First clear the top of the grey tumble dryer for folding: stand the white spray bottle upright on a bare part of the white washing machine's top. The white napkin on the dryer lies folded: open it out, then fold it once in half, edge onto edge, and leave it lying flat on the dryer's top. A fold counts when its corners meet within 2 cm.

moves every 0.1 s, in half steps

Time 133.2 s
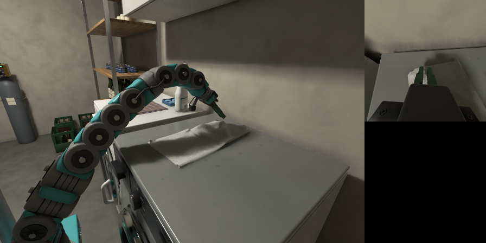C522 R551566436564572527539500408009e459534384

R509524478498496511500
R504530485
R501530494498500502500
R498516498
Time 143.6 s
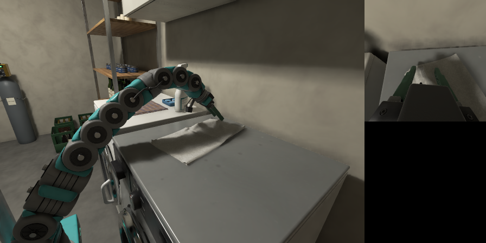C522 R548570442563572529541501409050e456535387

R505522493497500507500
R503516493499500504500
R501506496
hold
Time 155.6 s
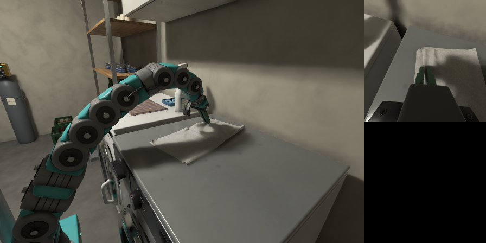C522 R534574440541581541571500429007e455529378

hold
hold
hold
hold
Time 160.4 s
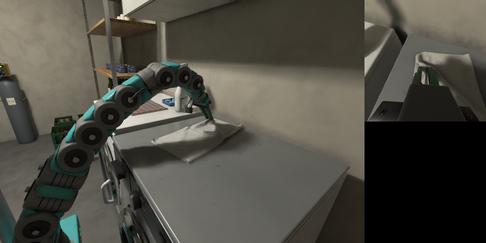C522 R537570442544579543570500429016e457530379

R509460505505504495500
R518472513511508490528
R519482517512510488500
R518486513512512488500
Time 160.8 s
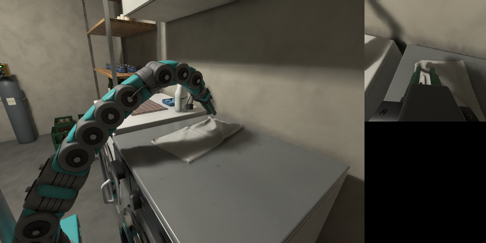C522 R540564445550574545567500426024e456530380

R513490508509508491500
R505494503
hold
R500498498
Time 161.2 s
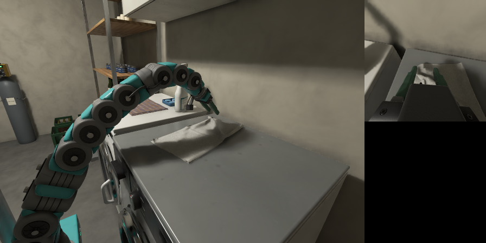C522 R542563447555570546564500423044e455530381

hold
hold
R499510494495496505490
R498520490489490510483
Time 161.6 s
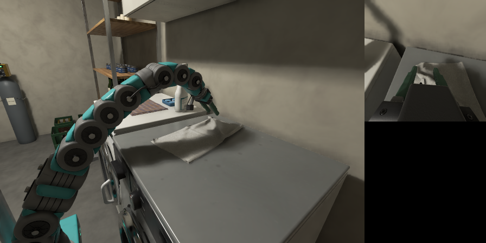C522 R542564446553571545565500424044e456531381

R500526490491490509500
R499528492493492509500
R497528494
R499528496
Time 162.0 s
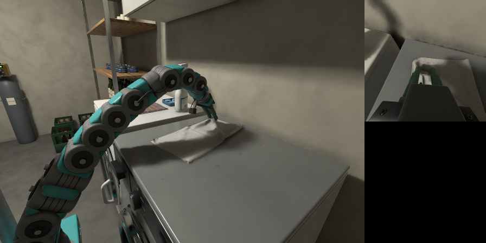C522 R542572445546577544569500428027e461533381

R497516496
hold
hold
hold
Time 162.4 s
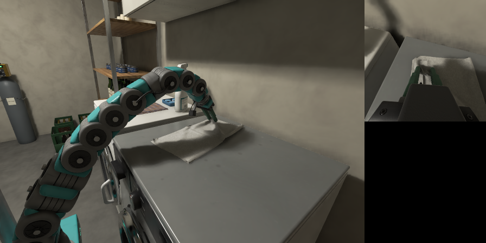C522 R541573445546577544569500428027e460533380

R500502498
R500506498
R500506498
R500508498
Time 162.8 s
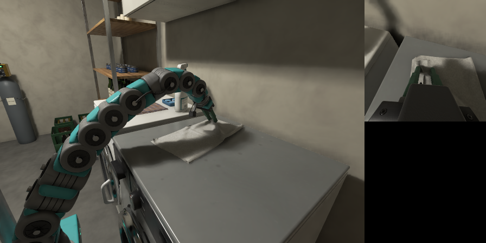C522 R542574445546577545569500428027e459533380

R500510498
R500498498500500500500
hold
hold
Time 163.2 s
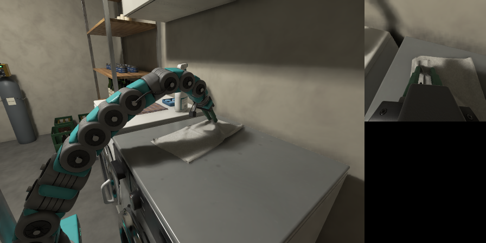C522 R542574445547576545569500428027e459533380

hold
hold
hold
R500502498
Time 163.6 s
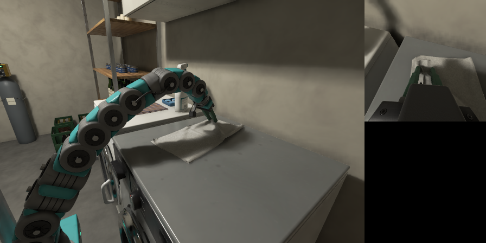C522 R542574445547576545569500428027e459533380

R500504498498500500509
R501504496
R505504493500500502518
R509504491
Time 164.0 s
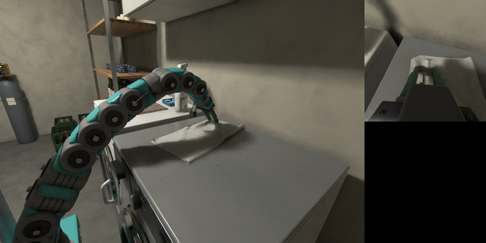C522 R542574444546577545569500428038e460533380

R509504491500500500520
R507502491
R505502493498500500511
R507504491
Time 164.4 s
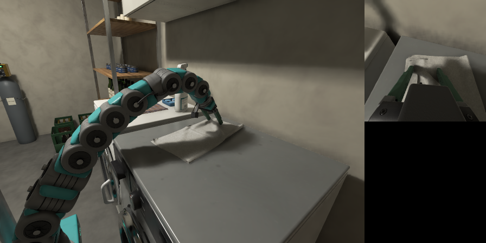C522 R544574442546577545569500428063e461534379

R505502493498500500510
R507502491
R507502493
hold
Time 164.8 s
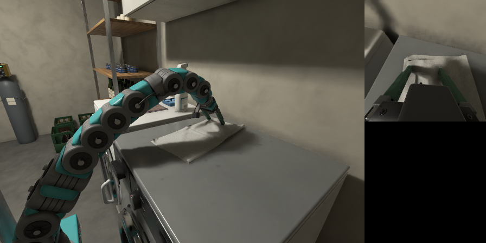C522 R545574441546577545569501428072e463534378

hold
hold
R504482497500500498497
R502464498500500498490
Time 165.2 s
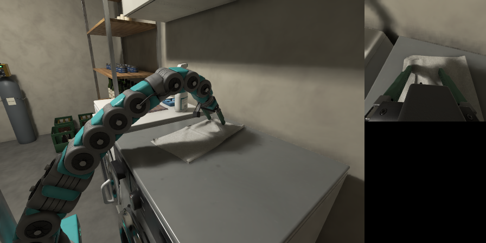C522 R546572441546577545569501428072e463534378

R492456503503504493491
R485462510507508491484
R484468513509508491500
R487478510507508493500
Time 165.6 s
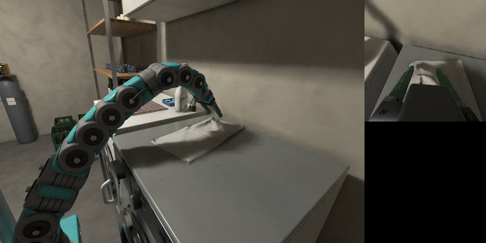C522 R543565444553572545565500424056e458531379

R491486506503506495500
R496494501502502498500
hold
hold
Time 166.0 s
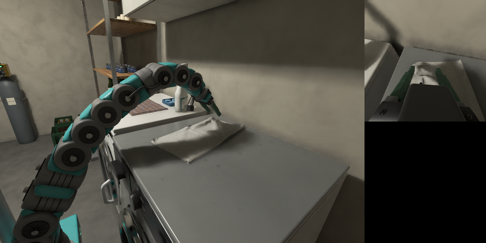C522 R542564444554571545564500423056e455530379

hold
R493508507498492502466
R486520516497484505460
R489528518495486505460
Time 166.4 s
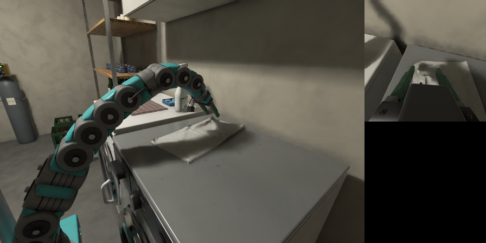C522 R541566446550572547569500427056e456531380

R492528515495490505460
R498526512497494505460
R502524512499498504465
R506514515
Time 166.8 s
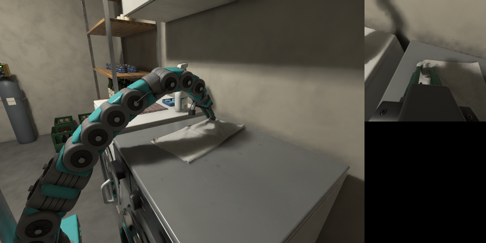C522 R541573450545576547572500431020e460534382

R509506517502500498500
R508500515505500495500
R508498513505500495497
R508496513505500493500
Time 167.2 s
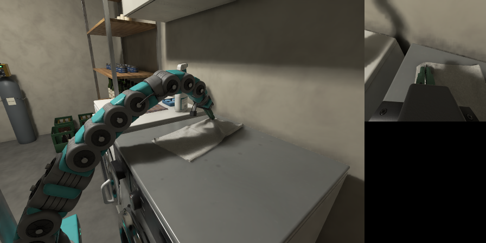C522 R542574454547573549572500431003e461536384

R508496513507500493505
hold
R500496498502500500506
R499480496502500498500
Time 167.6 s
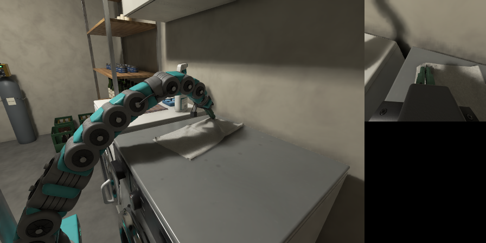C522 R543573455549570551572500431002e460536384

R499466492504502497519
R495462483504504497500
R495466470502506498524
R494472464500508500500
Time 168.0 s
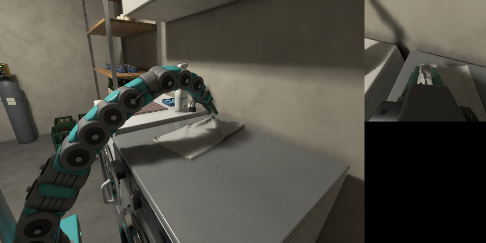C522 R543565451553568551570500428035e458532382

R494482464498510502500
R496490474
hold
hold
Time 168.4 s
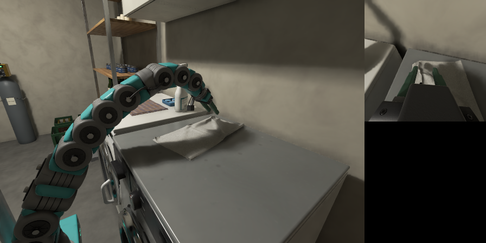C522 R542564447554569548567500426040e455530380

hold
R478494477496494503497
R457490456495488505492
R440484443493486507500
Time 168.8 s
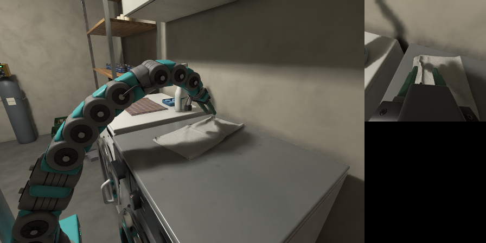C522 R536562441549571549571500430040e452527375

R433486436489482510488
R430486432487480510500
R426486431487480510494
R426490433487478510500
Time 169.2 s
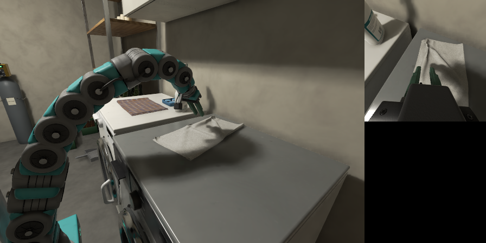C522 R520560427538578550580499441023e443520363

R424494433489476510495
R423504437489474508500
R419506438489470506496
R417508438489468506500
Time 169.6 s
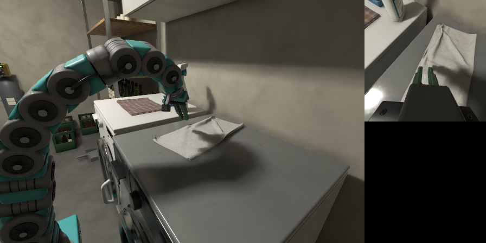C522 R503561414524583551591499458014e435515350

R420512440491468506496
R421510440490470504500
R424510441491470506500
R436508452491474506500
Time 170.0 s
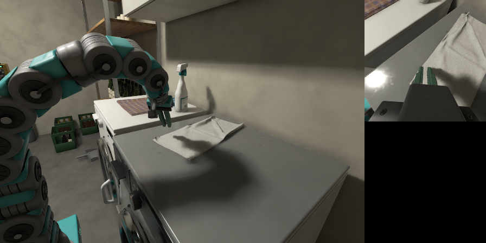C522 R487564403513586550597499477010e427514338

R456504465492480503500
R474504480
R491502491498496502503
R499498496498498502503
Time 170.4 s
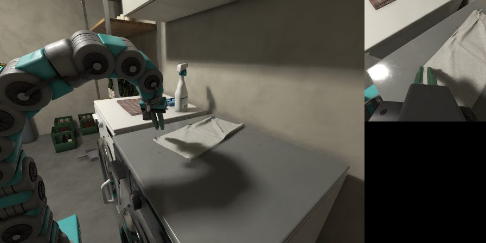C522 R481565398507587549599500486010e424513334

R502498498498500500503
R500500500500500500503
R500498500500500500503
R500498498500500500496
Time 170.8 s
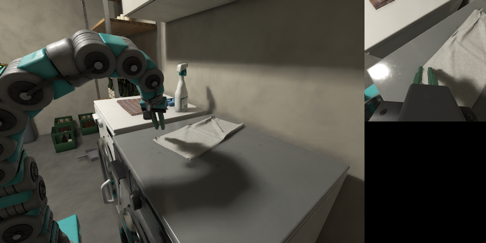C522 R481565398507587548599500486013e425513335

hold
hold
hold
hold
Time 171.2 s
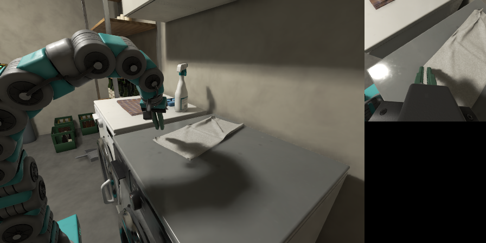C522 R481565398507587548599500486008e424513335

R503508495496494503500
R506518489492488503500
R508524489492488503500
R504526489492488503500
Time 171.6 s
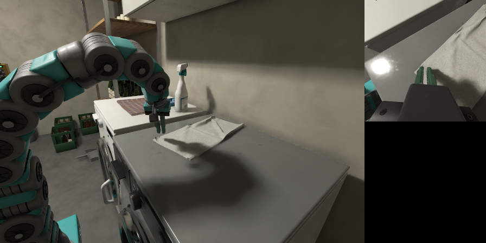C522 R482569396501590544600502494008e429514336

R501528492494492503500
R499526496
R498514498
R498502498
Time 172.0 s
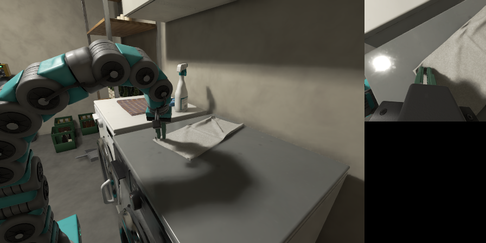C522 R482574396499590543600503496008e431516336

hold
hold
hold
R500502500
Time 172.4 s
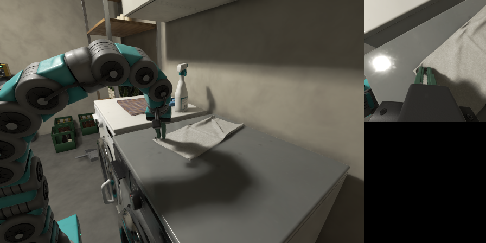C522 R482574396499590543600503496008e430516336

R500506498
R500508498
R500508498
R500498498500500500497
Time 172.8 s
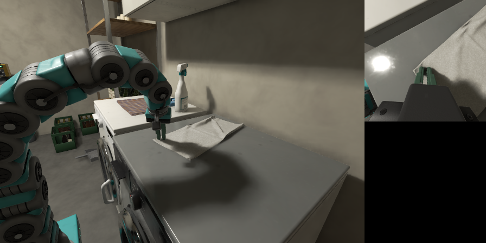C522 R482575395500590543600502496008e430516336

hold
R500500500
hold
R500500500500500500508
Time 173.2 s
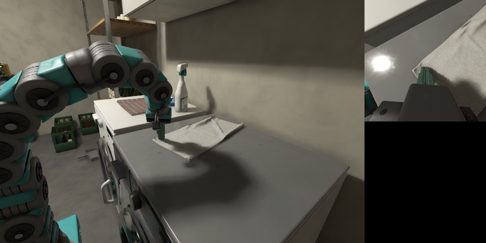C522 R482575395499590543600503496000e430516336

hold
hold
hold
hold
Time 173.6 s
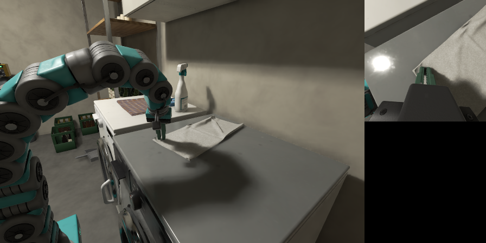C522 R482575396499590543600503496006e430516336

R498502498500500500511
R496502499
R492502499500500500511
R490502500
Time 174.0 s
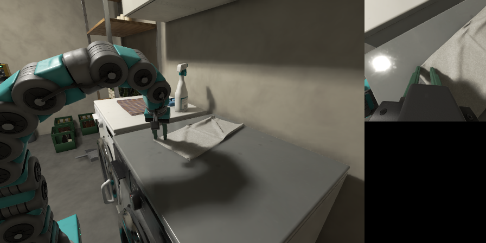C522 R481575396500590543600502496026e429516336

R490502500500500500510
R488502500
R488502500498500502511
R488502500
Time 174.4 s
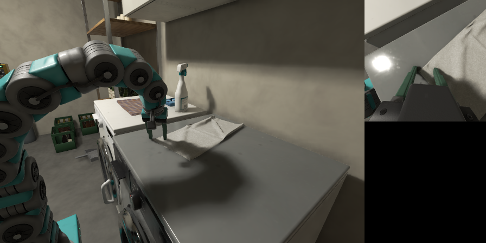C522 R479575396499591542600503496045e427515335

R490502500500500500500
hold
hold
hold
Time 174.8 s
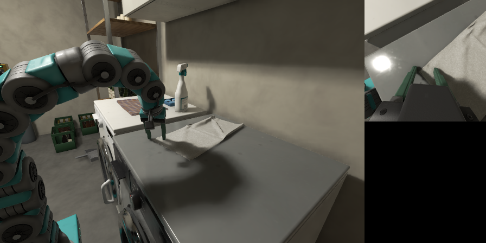C522 R478575396500591543600502496046e426515335

R500498500
R500482500
R500466500
R503462504506504499500
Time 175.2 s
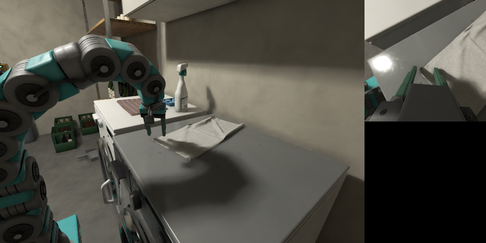C522 R478571396500591542600502496045e426514336

R505468507510508498500
R505472507510508496500
R505478507510508496500
R503486506
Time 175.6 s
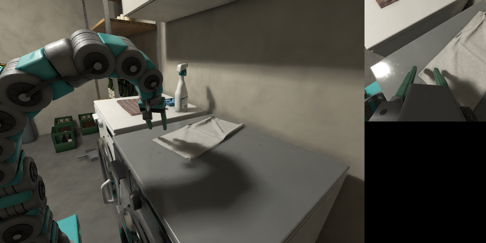C522 R479565398504587549599501490045e425513334

hold
hold
hold
R521496517504510497497
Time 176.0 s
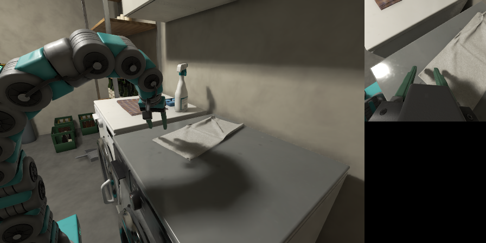C522 R479564398505587549599501490045e424513334

R542492536504520497500
R557492552504528497500
R562492559508532497500
R565492563508534497500
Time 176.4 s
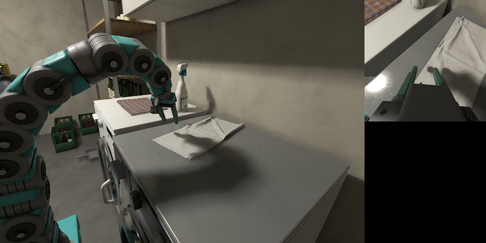C522 R492562410517585550595500468042e429514343

R567488562508536497492
R567490562507534495500
R566490560507534495500
R566492560509534494500
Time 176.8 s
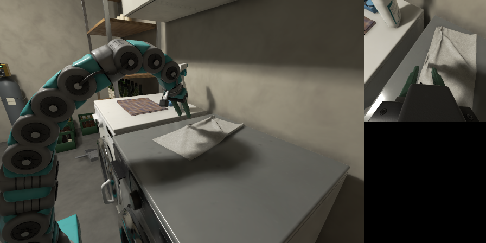C522 R507560424531583546584500445034e435515358

R568494560511534492496
R564498559511534490500
R562508559510532488500
R562510557512530484500
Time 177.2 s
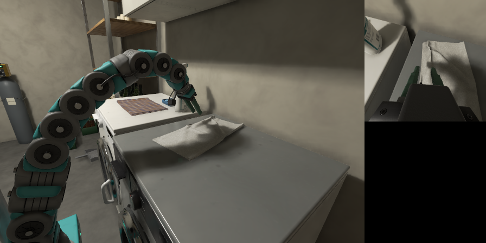C522 R520561436545579543570499429030e440520372

R559510555512530484496
R561508555512532484500
R563512555512532484500
R561512553512530484500
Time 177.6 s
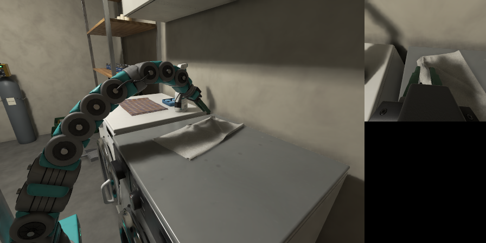C522 R535564450564569534549498413026e443528386

R555510550512528484500
R545510541510522486500
R533506529508518489497
R519504515
